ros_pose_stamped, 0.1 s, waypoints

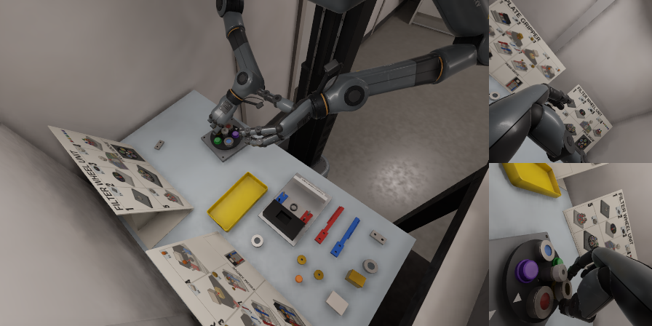R 453 -78 946, 22 -45 -87, 95 31 9, 18, tips 16 23 123, 26 70 125, 6 45 63, -13 42 57. L 470 180 1231, 44 -89 -9, -84 -45 29, 96, tips 17 13 122, 29 -106 123, 6 -107 125, -18 -107 121. Camera 718 485 1643, -29 -44 -85, -77 64 -6
right_pose: {position: {x: 0.4533, y: -0.0775, z: 0.9457}, orientation: {x: 0.578, y: 0.774, z: -0.116, w: 0.231}}
right_gripper: {position: 0.0177}
right_thumb: {thumb_x: 0.0158, thumb_y: 0.0231, thumb_z: 0.1231}
right_index: {index_x: 0.0256, index_y: 0.0698, index_z: 0.1246}
right_middle: {middle_x: 0.0056, middle_y: 0.0449, middle_z: 0.0634}
right_ring: {ring_x: -0.0135, ring_y: 0.0420, ring_z: 0.0568}
left_pose: {position: {x: 0.4705, y: 0.1803, z: 1.2309}, orientation: {x: 0.679, y: -0.292, z: 0.514, w: 0.436}}
left_gripper: {position: 0.0960}
left_thumb: {thumb_x: 0.0168, thumb_y: 0.0126, thumb_z: 0.1220}
left_index: {index_x: 0.0291, index_y: -0.1060, index_z: 0.1235}
left_middle: {middle_x: 0.0056, middle_y: -0.1069, middle_z: 0.1246}
left_ring: {ring_x: -0.0180, ring_y: -0.1070, ring_z: 0.1210}

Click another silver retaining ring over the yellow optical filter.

right_pose: {position: {x: 0.4533, y: -0.0777, z: 0.9357}, orientation: {x: 0.578, y: 0.774, z: -0.115, w: 0.231}}
right_gripper: {position: 0.0026}
right_thumb: {thumb_x: 0.0190, thumb_y: 0.0400, thumb_z: 0.1191}
right_index: {index_x: 0.0246, index_y: 0.0533, index_z: 0.1198}
right_middle: {middle_x: 0.0056, middle_y: 0.0450, middle_z: 0.0635}
right_ring: {ring_x: -0.0135, ring_y: 0.0430, ring_z: 0.0568}
left_pose: {position: {x: 0.4704, y: 0.1801, z: 1.2304}, orientation: {x: 0.679, y: -0.292, z: 0.514, w: 0.436}}
